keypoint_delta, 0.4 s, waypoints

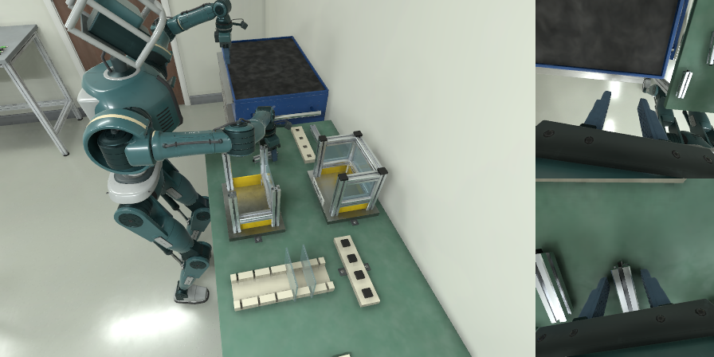R 16 841 939, 13 99 6, 44 0 -90, 50. L -180 597 1309, 0 100 2, 7 2 -100, 43. Base. Camera 857, 0 73 69, 100 0 0

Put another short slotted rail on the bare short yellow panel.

R500500500519499461481499539 L500500500
